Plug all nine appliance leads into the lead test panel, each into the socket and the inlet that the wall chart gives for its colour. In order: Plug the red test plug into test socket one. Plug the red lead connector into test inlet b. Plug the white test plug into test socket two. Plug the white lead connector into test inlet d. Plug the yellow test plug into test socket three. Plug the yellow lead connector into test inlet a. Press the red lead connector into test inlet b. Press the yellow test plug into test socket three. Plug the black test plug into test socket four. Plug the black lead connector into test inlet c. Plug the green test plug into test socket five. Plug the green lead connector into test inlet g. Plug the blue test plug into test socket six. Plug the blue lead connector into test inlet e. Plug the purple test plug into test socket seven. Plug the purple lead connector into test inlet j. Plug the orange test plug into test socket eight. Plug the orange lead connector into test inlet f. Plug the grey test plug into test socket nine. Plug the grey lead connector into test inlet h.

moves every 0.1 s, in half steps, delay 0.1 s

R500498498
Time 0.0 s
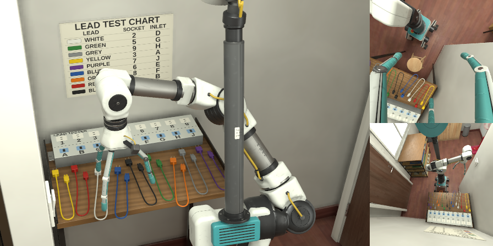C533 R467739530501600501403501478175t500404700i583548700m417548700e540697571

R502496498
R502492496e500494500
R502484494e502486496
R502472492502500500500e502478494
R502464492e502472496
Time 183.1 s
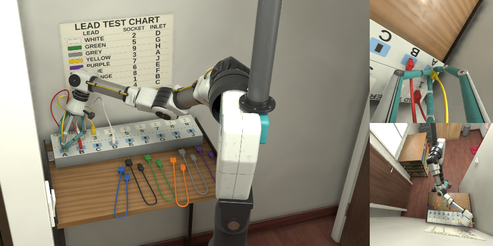C533 R396805662469591473412462471010t500495695i512505699m485504699e497735633

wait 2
R502502502
R504504502
R504506502
R504508500
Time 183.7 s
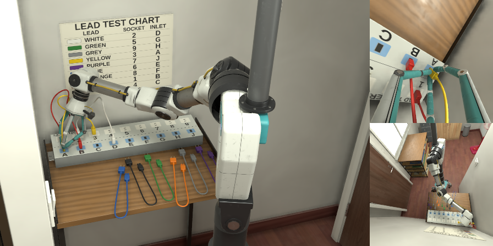C533 R396805662469591473412462471010t500495695i513505699m485504699e497735634

R504508500
R504508500
hold
hold
R500510498502498490500
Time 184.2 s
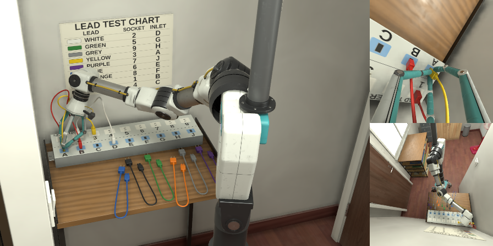C533 R396806662469591474412462471010t500495695i513505699m485504699e497735633

R498510498506498480500
R498508498506498480500
hold
hold
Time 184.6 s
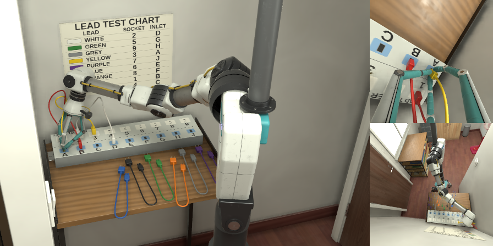C533 R396806662476594476410470470010t500495695i513505699m485504699e492731632

hold
hold
hold
hold
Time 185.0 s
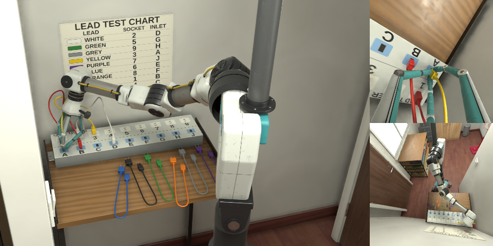C533 R396806662478595477409471470010t500495695i513505699m486504699e491731632

Rt500507497i478490491m523491491
Rt500498501i489496496m513497496
Rt500488503i501503500m501504500
Rt500485504i505506501m497506501
Rt500485504m496506501
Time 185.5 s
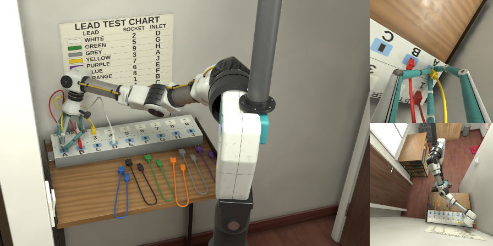C533 R396806662478595477409471470016t500489697i515506699m485506699e491731632

Rt500488503i503505501m497505501
Rt500490502i501501500m498503500
hold
R508502498502500500500t500493501
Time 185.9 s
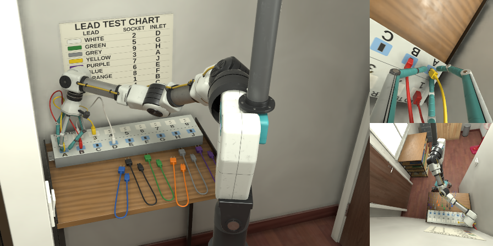C533 R395806662479595477409472469030t500480699i518511700m481512700e490730632

R510496496512504500500t500493501
R510492494520508502500
R510486492526510501500t500495501m501499500
R508484492524508501500t500505499i494496498m506495498
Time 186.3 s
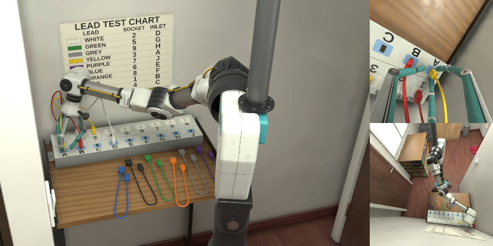C533 R396806662479597485408475470032t500476700i518511699m481512700e493733632

Rt500514496i485491495m515490495
Rt500521493i478487491m522487491
Rt500497501i504504501m497503501
Rt500489504i506507502m496506502
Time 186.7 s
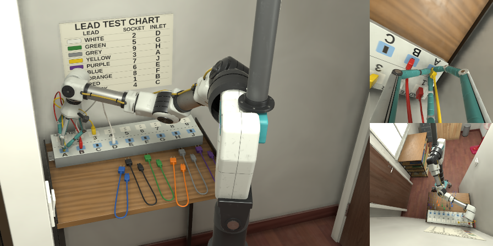C533 R396805662478597494407477471012t500493695i513504698m485505698e498737631

Rt500488504i506508503m496507502
Ri503503501m497504501
Rt500499500i500499500
R502494496i499498499
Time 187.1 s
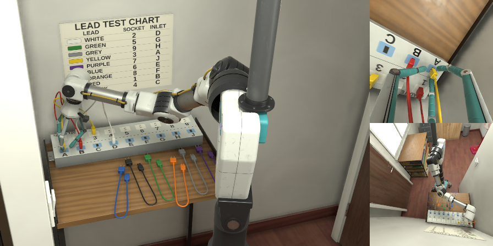C533 R396805662478597494407477470031t500479700i519512700m481512700e498738632

R502494494
Rm500499500
Rm501499500
Rm501499500
Rm501499500
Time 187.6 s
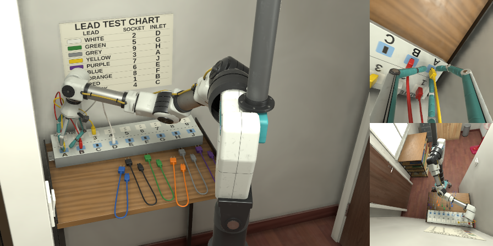C533 R396805662478597494407477470030t500479700i518510699m481512700e498738631

hold
Rt500503500i498499500m503498499
Rt500509500i493496500m508495499
Rt500502499i497499499m504497498
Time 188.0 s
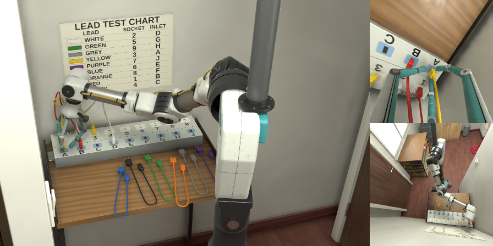C533 R396805662478597494407477470027t500481700i517510699m482511700e498738631

Rt500510496i486492495m515491495
R504496498t500520492i474486489m528485488
Rt500526490i466482484m536480483
hold
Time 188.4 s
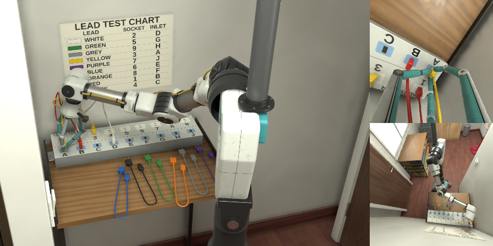C533 R396805662478597494407477470011t500494696i513505698m486506699e498738631

hold
Ri467484484
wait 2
R504500498
R504504496
R504510496
R502514498
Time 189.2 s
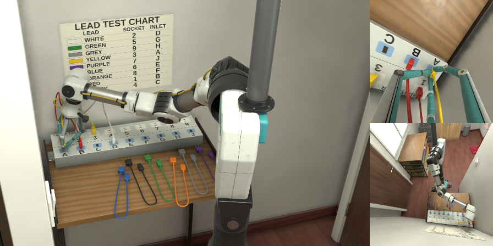C533 R396805662478597494407477470010t500495695i513505698m486505698e498738631

R502518498
R502522498
R502526498
R504528496
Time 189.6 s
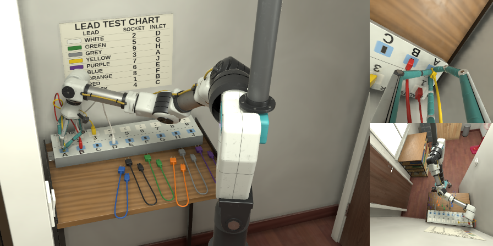C533 R396806662477597494407476470009t500495695i513505698m486506698e498738631

hold
R504518496
R502508498
R502498498
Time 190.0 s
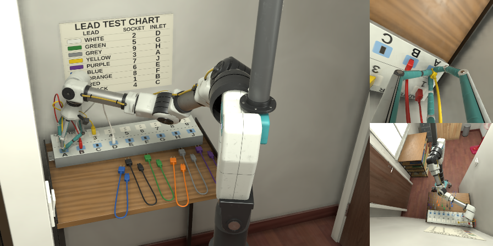C533 R396807662477597494407476470009t500496694i513505698m486506698e497738631

R504492498
R504488496
hold
hold
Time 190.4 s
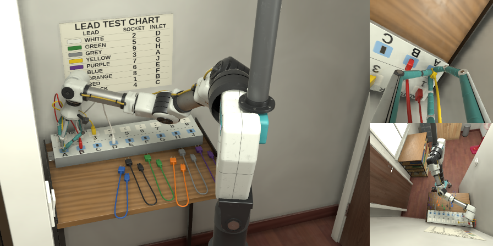C533 R396806662478597494407477470009t500496695i513505698m486505698e498738631

R506492498
R506494498
hold
hold
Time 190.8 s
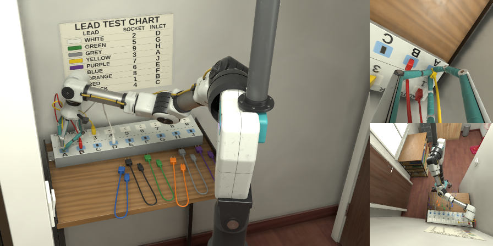C533 R396806662478597494407477470009t500496695i513505698m486505699e498738631

Rt500512495i471486487m531485486
Rt500498500i487495495m515494494
Rt500482504i505505500m497505500
Rt500477505i512509502m490509501
Rt500481504i513510502m489510501
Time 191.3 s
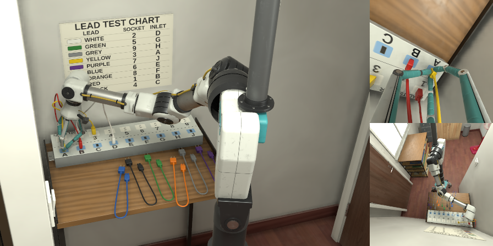C533 R396806662478597494407477470015t500490696i514506698m485506699e498738631

R504496498t500489501i508506501m490507500
Rt500493501i502501500m494504500
Rt500494500
R504496500t500499500i497498499m499500500
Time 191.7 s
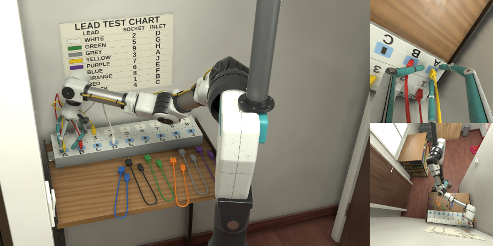C533 R396806662478597494407477471047t500471700i525515700m473516699e498738631

R506492502t500509498i489494497m511493498
R506484502t500518495i479488493m522487494
R508474502t500525492i472484489m530483489
R510458500t500514497i485492495m515491495
